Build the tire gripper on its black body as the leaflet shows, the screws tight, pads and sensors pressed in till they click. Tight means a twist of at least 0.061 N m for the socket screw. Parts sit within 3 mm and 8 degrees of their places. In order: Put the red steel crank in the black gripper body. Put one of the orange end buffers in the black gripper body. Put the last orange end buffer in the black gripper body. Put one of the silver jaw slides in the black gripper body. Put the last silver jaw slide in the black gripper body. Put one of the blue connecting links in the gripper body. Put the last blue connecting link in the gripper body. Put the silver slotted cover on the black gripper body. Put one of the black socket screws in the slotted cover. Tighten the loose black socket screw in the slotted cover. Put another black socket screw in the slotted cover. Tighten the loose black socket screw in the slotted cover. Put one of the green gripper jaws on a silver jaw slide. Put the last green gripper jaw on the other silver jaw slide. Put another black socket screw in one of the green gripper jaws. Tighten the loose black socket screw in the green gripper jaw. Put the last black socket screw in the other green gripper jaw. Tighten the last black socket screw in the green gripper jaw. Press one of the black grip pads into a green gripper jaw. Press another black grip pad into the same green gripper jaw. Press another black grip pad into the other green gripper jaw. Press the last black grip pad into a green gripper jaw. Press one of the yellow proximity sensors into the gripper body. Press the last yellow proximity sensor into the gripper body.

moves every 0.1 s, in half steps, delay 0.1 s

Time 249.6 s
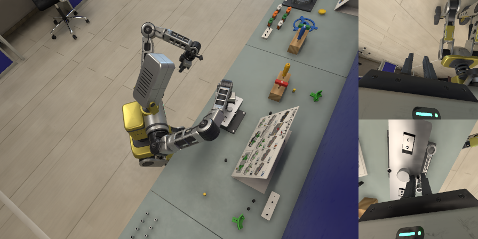C561 R528802426500600500401500513014e500737360 L463798502447585502495500400026e427729523

R500490500499412501500
R500500500500390500500
R500502500500388500500
R500500500500386500500
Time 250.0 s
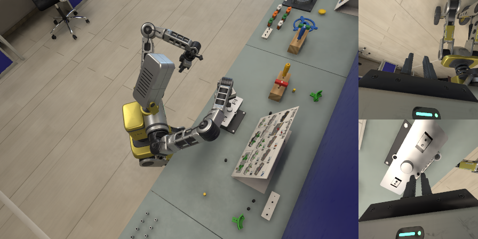C561 R528799426500600500413500451015e502741359 L463798502447585502495500400026e426729523

R500500500500386500500
R500500500500386500500
R500500500500388500500
R500500500500388500500
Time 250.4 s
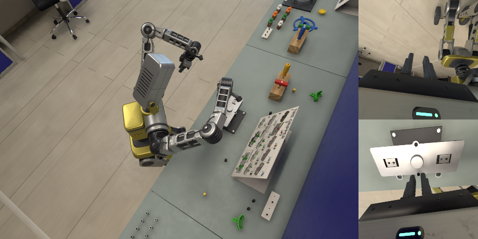C561 R528799426500600500478500403015e504745358 L463798502448585502495500400026e426729523

R500502500500386500500
R500500500500386500500
R500500500500386500500e506512500
R500500500500386500500
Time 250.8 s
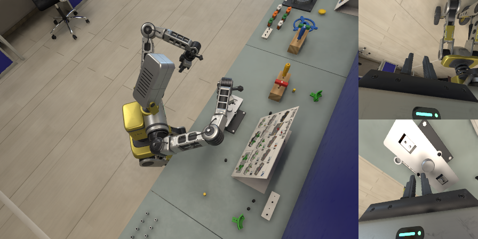C561 R528799426500600500566500425015e506749358 L463798502447585502495500400026e426729523

R500500500500388500500
R500500500500388500500
R500502500500386500500
R500500500500386500500
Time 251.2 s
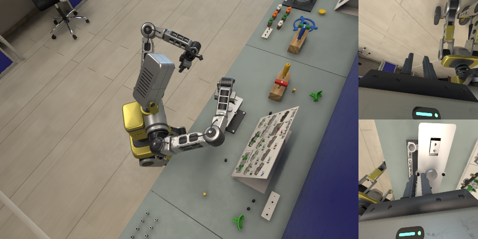C561 R528799426500600500599500488015e508753358 L463798502447585502495500400026e426729523

R500500500499386501500
R500500500500386500500e504508504
R500502500500388500500
R500500500500388500500
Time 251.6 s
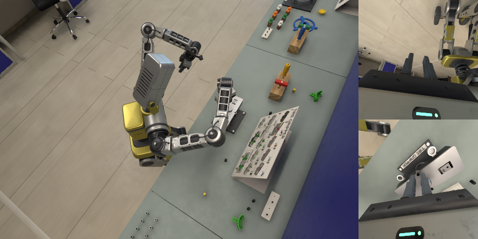C561 R528799426500600500575500566015e508755358 L463798502447585502495500400026e427729523

R500500500499386501500
R500500500499386501500
R500500500500386500500
R500500500500386500500
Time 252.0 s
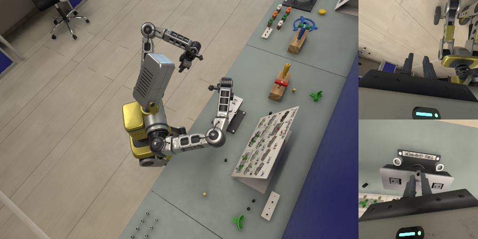C561 R528799426500600499502501600015e509758358 L463798502447585502495500400026e427729523

R500500500500386500500
R500500500500388500500
R500500500500396500500e500502500
R500500500499432501500
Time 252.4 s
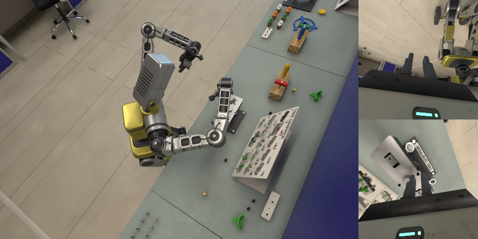C561 R528799426500600500427500569015e510760358 L463798502447585502495500400026e427729523

R500500500
R500500500500496500500
hold
R500500500
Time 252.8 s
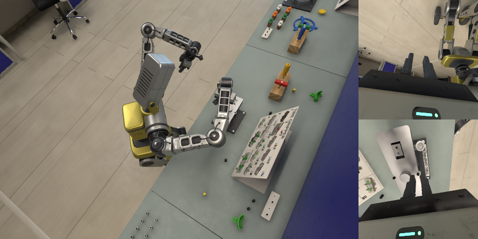C561 R528799426500600500415500553015e510760359 L463798502448585502495500400026e426729523

hold
hold
R500514500
R500526500
R500524500
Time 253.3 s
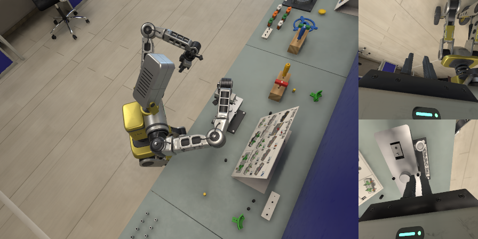C561 R528802426500600500415500553015e510761358 L463798502447585502495500400026e426729523

R500512500
hold
hold
R500500500500500500485
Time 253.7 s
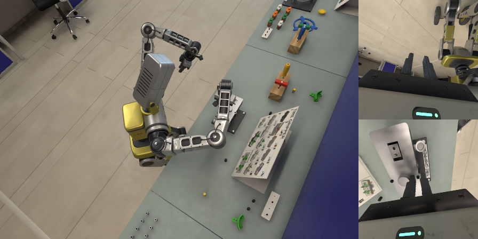C561 R528804426500600500415500553015e510762358 L463798502447585502495500400026e426729523

hold
hold
hold
hold
hold
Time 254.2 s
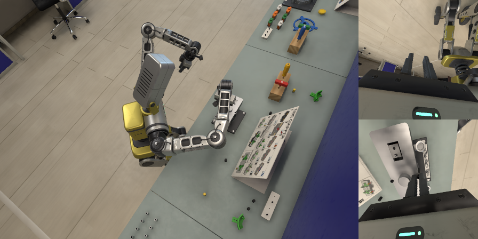C561 R528804426500600500415500553007e510762358 L463798502447585502495500400026e426729523

R500500500500546500500
R500500500500592500500
R500500500500612500500
R500500500500614500500
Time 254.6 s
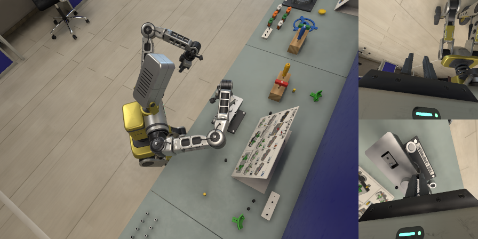C561 R528804426500600500454500589007e510761358 L463798502447585502495500400026e426729523

R499500501500614500500
R499500501500614500500
R499500501500614500500e496484496
R499500501500614500500
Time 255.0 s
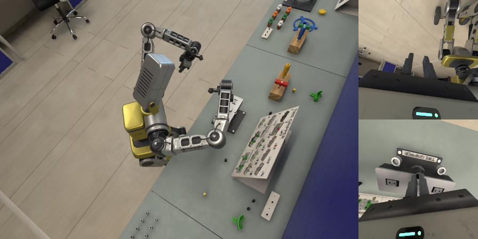C561 R529804426500600500536500593007e509759357 L463798502447585502495500400026e427729523

R499500501500612500500
R499502501500612500500
R499502501500614500500
R500502503500614500500
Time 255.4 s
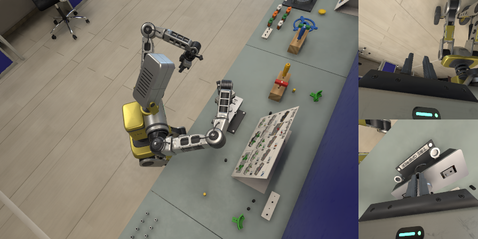C561 R528804426500600500593500536007e509757357 L463798502447585502495500400026e427729523

R500502503500614500500
R500502503500614500500
R500502503501614499500e493480498
R500502503501612499500
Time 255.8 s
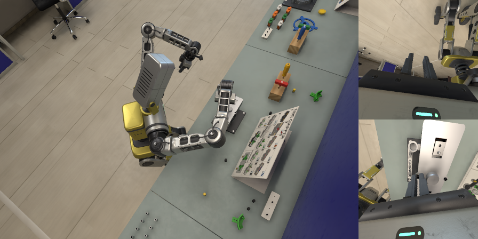C561 R528804426500600500589500455007e508754357 L463798502447585502495500400026e427729523

R501502501500612500500
R501502501500614500500
R501502501500614500500
R501502501500614500500
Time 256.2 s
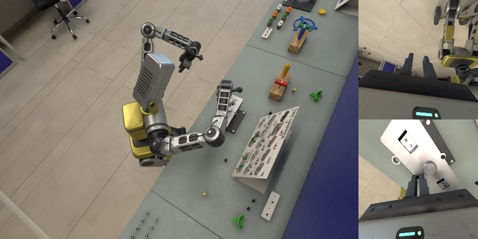C561 R528804426500600500526500403007e507751357 L463798502448585502495500400026e426729523

R501502501500614500500
R501502501500614500500
R501502501500614500500e491476505
R501502501500614500500
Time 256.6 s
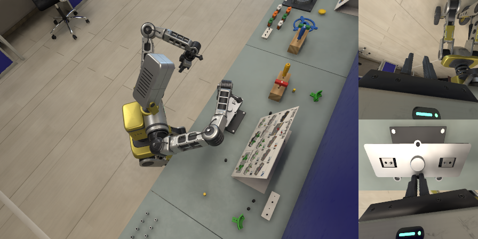C561 R528804426500600500437500422007e505747358 L463798502448585503495500400026e427729523

R501502501500614500500
R500502500500614500500
R500502500500614500500
R500502500499606501500
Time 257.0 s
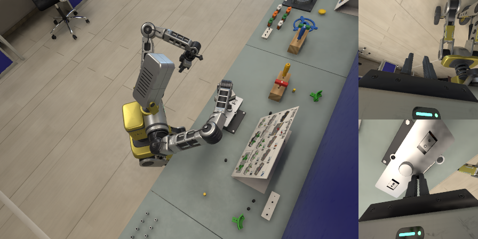C561 R528804426500600501401500485007e503742359 L463798502447585502495500400026e427729523

R500502500499566501500
R500502500500524500500
hold
hold
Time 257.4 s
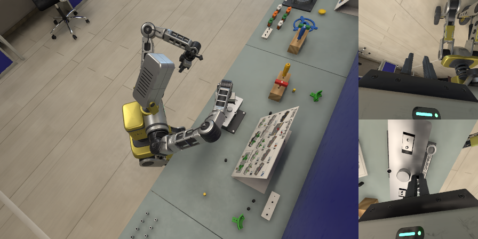C561 R528804426500600500401500515007e502741359 L463798502447585502495500400026e427729523

R500502500500500500515
R500502500500500500508
R504498499
R504484499
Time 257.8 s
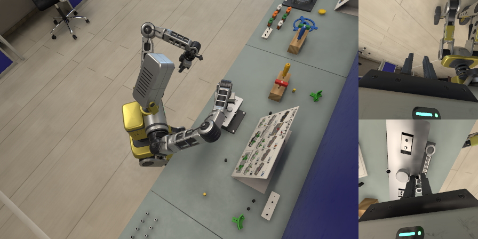C561 R528804426500600500401500515015e502741359 L463798502447585502495500400026e427729523

R500470500500490500500
R500474500500452500500
R500490500500412500500
R500500500500392500500
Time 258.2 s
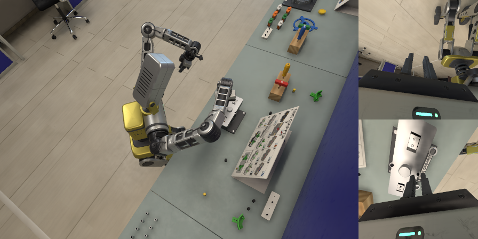C561 R528800426500600500402500482015e502741359 L463798502448585502495500400026e427729523

R500500500500386500500
R500500500500386500500
R500500500500386500500
R500502500500386500500e506514497
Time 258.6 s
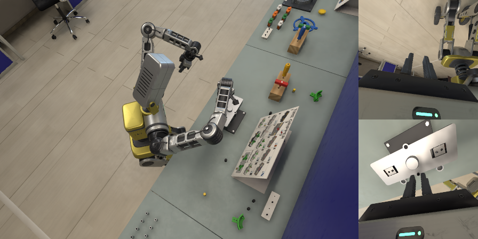C561 R528800426499600500448500415015e505746358 L463798502447585502495500400026e427729523

R500500500500388500500
R500500500500388500500
R500500500501386499500
R500500500501386499500
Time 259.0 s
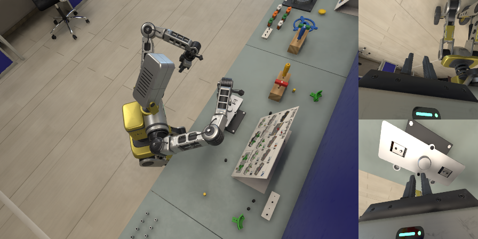C561 R528800426500600500529500404015e506749358 L463798502447585502495500400026e427729523

R500500500500386500500
R500500500500386500500
R500502500500388500500
R500502500500388500500
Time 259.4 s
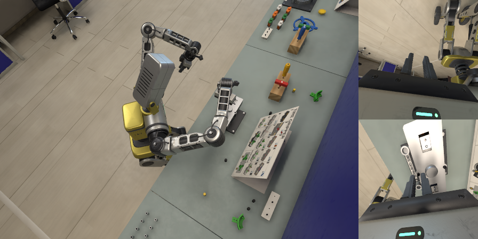C561 R528800426500600500590500457015e508753357 L463798502448585502495500400026e427729523

R500500500500386500500e503510500
R500500500500386500500
R500500500500386500500
R500500500500386500500
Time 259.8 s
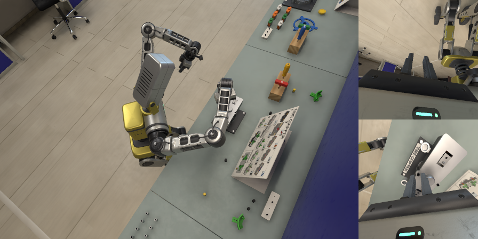C561 R528800426500600500592500538015e509756358 L463798502447585502495500400026e427729523

R501500501500386500500
R500500500500388500500
R500500500500388500500
R500500500500386500500
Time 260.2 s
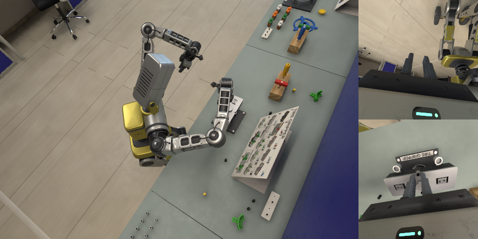C561 R528800426500600500534500594015e509759358 L463798502448585502495500400026e427729523

R500500500500386500500e500504497
R500500500500386500500
R500500500500386500500
R500500500500388500500
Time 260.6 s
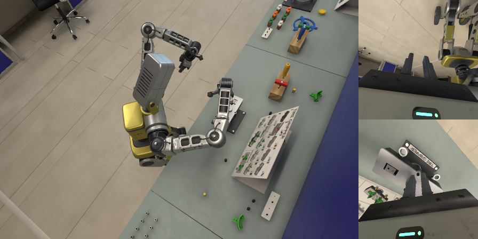C561 R528800426500600500452500588015e510760358 L463798502447585502495500400026e427729523

R500500500500396500500
R500500500500432500500
R500502500
R500514500
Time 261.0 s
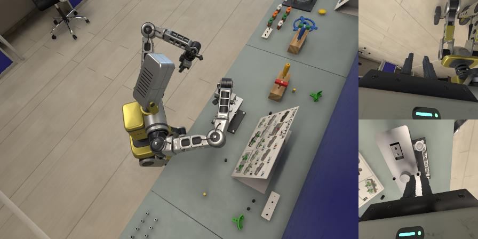C561 R528800426500600500415500553015e510762358 L463798502447585502495500400026e427729523

R500526500
R500524500500500500500
R500512500
R500504500
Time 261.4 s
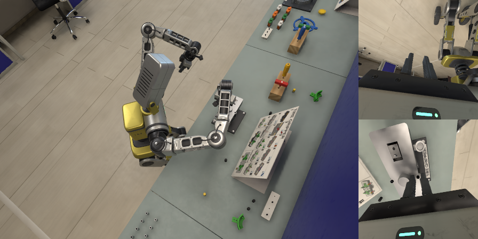C561 R528804426500600500415500553015e510764358 L463798502447585502495500400026e427729523

hold
R500500500500500500485
hold
hold
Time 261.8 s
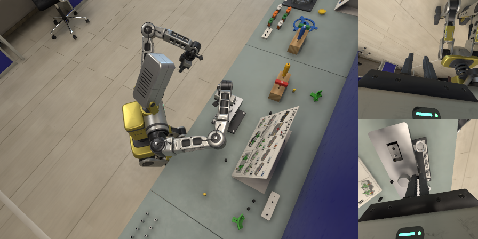C561 R528804426500600500415500553007e510764358 L463798502447585502495500400026e427729523

hold
hold
hold
R500500500500546500500
R500500500500592500500
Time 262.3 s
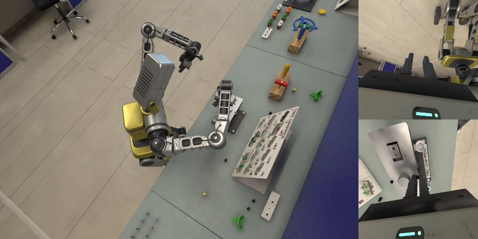C561 R528804426500600500417500556007e510764358 L463798502447585502495500400026e427729523

R500500500500612500500
R500500500500612500500
R500500500500612500500e497484500
R499500501500614500500
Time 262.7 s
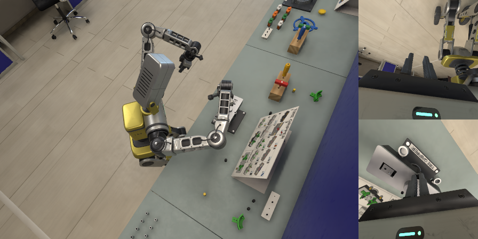C561 R528804426500600500484500599007e510762357 L463798502447585502495500400026e427729523

R499500501500614500500
R499500501500612500500
R499500501500612500500
R499500501500612500500
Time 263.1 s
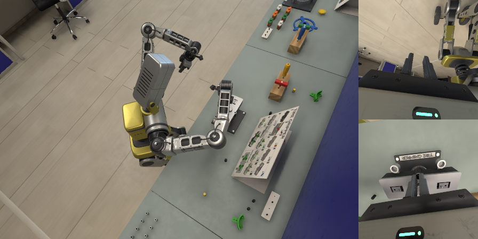C561 R528804426500600500562500578007e510760357 L463798502447585502495500400026e427729523

R499500501500612500500
R500500503500614500500
R500500503500614500500
R500500503501612499500e494482497
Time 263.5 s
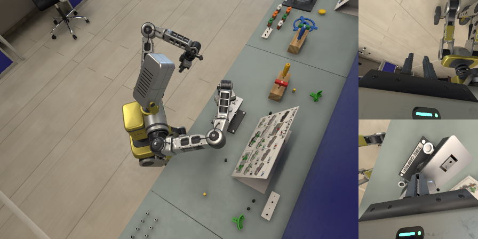C561 R528804426500600499600500506007e509758357 L463798502447585502495500400026e427729523

R500500503501612499500
R501500501500612500500
R501500501501614501500
R501500501501614499500
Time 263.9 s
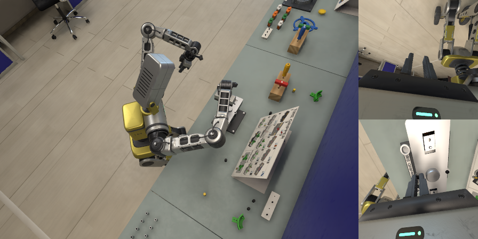C561 R528804426499600499572500431007e508755357 L463798502447585502495500400026e426729523

R501500501501612499500
R501500501500612500500
R501500501500614500500
R501500501500614500500e491478502
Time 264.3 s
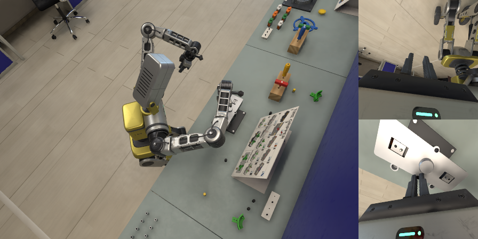C561 R528804426499600500497500400007e507752357 L463798502447585502495500400026e426729523

R501500501500612500500
R501500501500612500500
R501500501499612499500
R500500500499614499500
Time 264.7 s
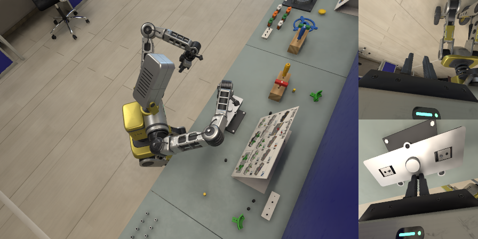C561 R528804426500600500424500435007e505748358 L463798502447585502495500400026e426729523

R500500500500614500500
R500500500501604501500
R500500500500566500500
R500500500500526500500
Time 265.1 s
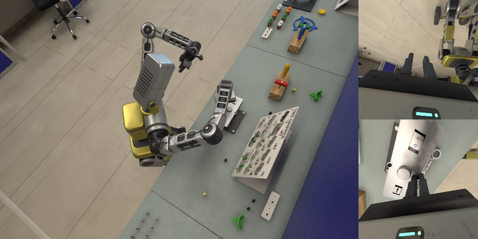C561 R528804426500600500400500506007e504744358 L463798502447585502495500400026e426729523

hold
hold
R500500500500498500514
R500500500500500500508
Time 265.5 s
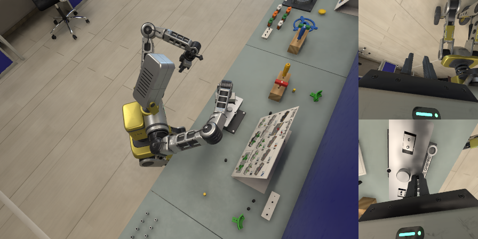C561 R528804426500600500401500511007e504744358 L463798502447585502495500400026e426729523

R500500500500500500500
hold
R500498500
R500484500
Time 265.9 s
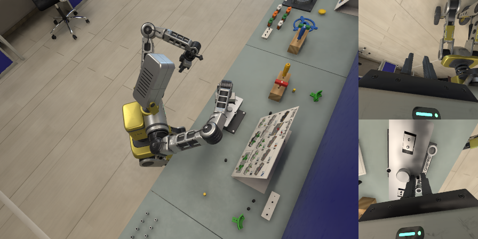C561 R528804426500600500401500511015e504744358 L463798502447585502495500400026e426729523

R500470500500492500500
R500476500500454500500
R500490500500412500500
R501500499500390500500
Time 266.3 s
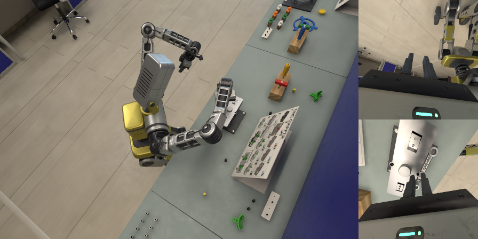C561 R528800426500600500402500478015e504744358 L463798502448585502495500400026e426729523

R500500500500386500500
R500502500500386500500
R500500500500388500500e506512497
R500500500500388500500
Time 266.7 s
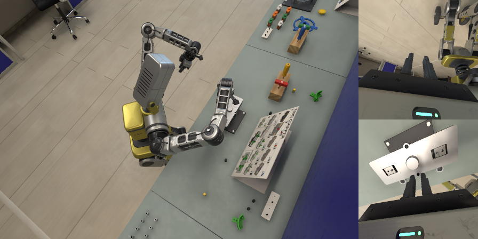C561 R528800426499600500451500413015e506748358 L463798502448585502495500400026e426729523

R500500500500386500500
R500502500501386499500
R500500500501386499500
R500500500500386500500
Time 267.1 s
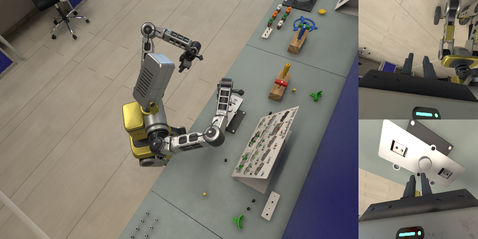C561 R528800426500600500532500405015e507752357 L463798502447585502495500400026e427729523

R501500501500388500500
R500502500500388500500
R500500500500386500500
R500500500500386500500
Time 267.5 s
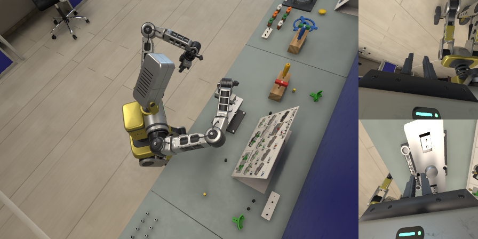C561 R528800426500600500592500460015e508755358 L463798502447585502495500400026e427729523

R500500500500386500500e501508499
R500500500500386500500
R500500500500386500500
R500500500500388500500
